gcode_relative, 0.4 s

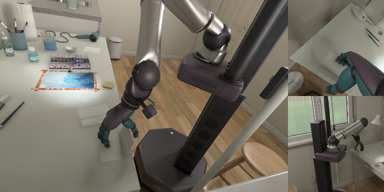R 180 494 39, -24 -18 -96, 65 70 -29, 81, tips 15 -1 124, 21 95 125, 4 95 125, -12 95 122, -27 95 107. Camera 22 784 457, 30 -77 -57, -86 -48 19

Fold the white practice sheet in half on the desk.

G91 G1 X2.1 Y3.3 Z-6.8 A0.8 B-0.7 C0.0 S90.1
M100 (thumb) -0.1 -3.3 0.0
M100 (index) 0.1 3.6 0.0
M100 (middle) 0.0 2.6 0.0
M100 (ring) -0.1 4.5 0.1
M100 (little) 0.2 3.0 -1.2
